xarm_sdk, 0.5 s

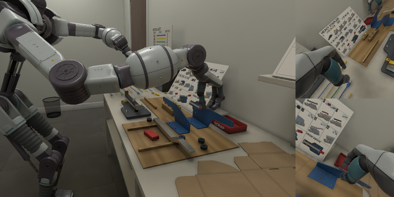R 912 -409 111, 0 0 -100, 98 19 0, 21, tips 21 37 153, 30 79 155, 6 79 154. L 640 150 156, 0 0 -100, -97 26 0, 13, tips 22 -35 153, 23 -82 155, 8 -54 93. Camera 534 -1143 385, 14 95 -30, 99 -14 0
right.set_servo_cartesian([911.9, -408.6, 111.1, -179.9, 0.2, 100.9])
right.set_gripper_position(153)
right.move_thumb(21.4, 37.4, 153.0)
right.move_index(29.7, 79.0, 154.5)
right.move_middle(5.6, 79.5, 154.3)
left.set_servo_cartesian([640.1, 149.8, 156.2, 179.8, 0.1, -105.2])
left.set_gripper_position(92)
left.move_thumb(21.6, -34.6, 153.2)
left.move_index(23.5, -81.8, 155.3)
left.move_middle(8.5, -53.9, 93.0)

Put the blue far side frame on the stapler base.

right.set_servo_cartesian([912.6, -408.4, 92.3, -180.0, 0.2, 100.9])
right.set_gripper_position(156)
right.move_thumb(21.5, 37.1, 153.1)
right.move_index(29.7, 79.3, 154.6)
right.move_middle(5.7, 79.6, 154.3)
left.set_servo_cartesian([640.2, 149.7, 156.6, 179.9, 0.1, -105.2])
left.set_gripper_position(94)
left.move_thumb(21.7, -34.6, 153.2)
left.move_index(23.3, -81.9, 155.2)
left.move_middle(8.4, -53.9, 93.2)
